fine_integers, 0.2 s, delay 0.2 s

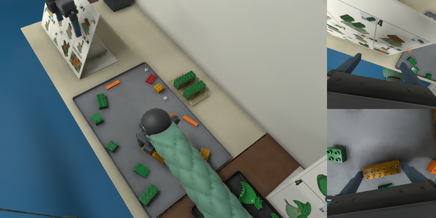R 613 -65 804, 0 0 -100, 20 -98 0, 109. L 671 465 996, 0 0 -100, 0 -100 0, 110. Camera 383 -284 1594, 41 35 -84, 71 -70 5
61298,-6517,80430,31223,3087,16,10912,67080,46542,99645,31401,-1,-34,11000

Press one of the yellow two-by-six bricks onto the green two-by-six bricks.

61364,-6569,80370,31294,3095,-60,6912,67078,46532,99646,31400,1,-43,11000
